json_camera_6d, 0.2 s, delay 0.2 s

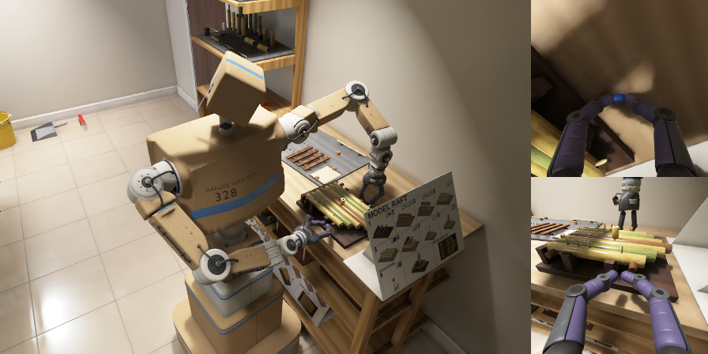R 220 179 1352, 67 -22 71, 72 42 -55, 3, tips 0 -10 146, 0 10 147. L 437 99 1523, -1 80 60, 100 0 2, 13, tips 0 15 146, 0 -15 147. Base. Camera 1010, 1 -80 -60
{"right": {"position": [0.220, 0.179, 1.352], "rotation": [0.174, -0.880, -0.441, 0.721, 0.419, -0.551], "gripper": 0.003, "thumb": [0.000, -0.010, 0.146], "index": [0.000, 0.010, 0.147]}, "left": {"position": [0.437, 0.099, 1.523], "rotation": [-0.019, -0.595, 0.803, 1.000, -0.001, 0.023], "gripper": 0.013, "thumb": [0.000, 0.015, 0.146], "index": [0.000, -0.015, 0.147]}, "base": [0.000, 0.000, 0.000]}

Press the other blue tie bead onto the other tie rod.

{"right": {"position": [0.220, 0.180, 1.352], "rotation": [0.175, -0.880, -0.441, 0.721, 0.420, -0.551], "gripper": 0.003, "thumb": [0.000, -0.010, 0.146], "index": [0.000, 0.010, 0.147]}, "left": {"position": [0.444, 0.087, 1.519], "rotation": [-0.019, -0.595, 0.803, 1.000, -0.001, 0.023], "gripper": 0.000, "thumb": [0.000, 0.004, 0.141], "index": [0.000, 0.003, 0.139]}, "base": [0.000, 0.000, 0.000]}
